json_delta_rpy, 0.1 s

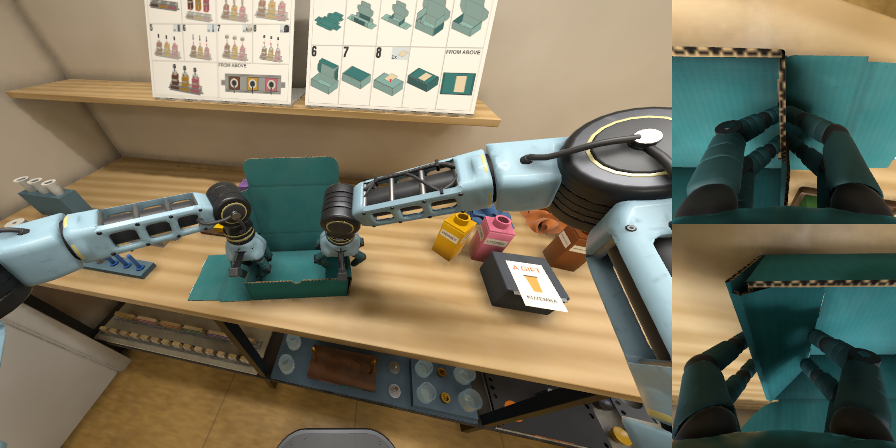R 490 -8 53, 32 1 -95, -5 100 0, 53, tips 18 -37 131, 19 32 131, -19 26 131, -19 -37 131. L 471 203 16, 1 0 -100, -6 100 0, 0, tips 19 5 129, 19 -7 129, -19 -3 130, -19 8 130. Base. Head 0 43. Camera 131 0 498, 73 0 -68, 0 -100 0

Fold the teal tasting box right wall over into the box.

{"right": {"position": {"x": 1.9, "y": -1.3, "z": -2.7}, "rotation": {"roll": 0.2, "pitch": -3.5, "yaw": 0.2}, "middle": {"middle_x": 0.0, "middle_y": -1.4, "middle_z": 0.0}, "ring": {"ring_x": 0.0, "ring_y": -0.5, "ring_z": 0.9}}}
